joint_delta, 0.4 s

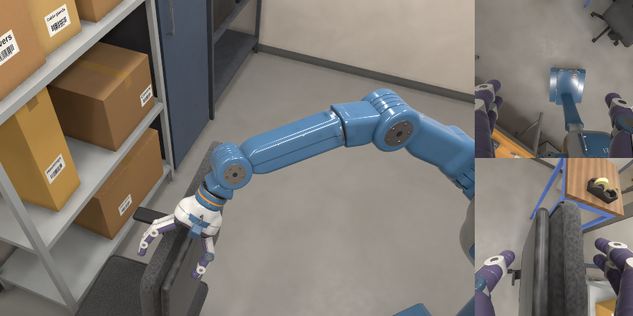R joints 131 10 53 14 -42 14, 815 -275 406, 61 17 -77, 71 -56 44, 101, tips 0 -59 146, 12 59 147, -12 59 147. L joints 155 0 44 0 -110 90, 551 225 623, 0 0 -100, 0 -100 0, 126, tips 0 75 145, 12 -74 147, -12 -74 147. Torso joints 844. Camera 894 182 1188, -29 -62 -73, -92 40 3

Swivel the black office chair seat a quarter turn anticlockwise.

R485499495503521517495t500504500i500497501m500497501
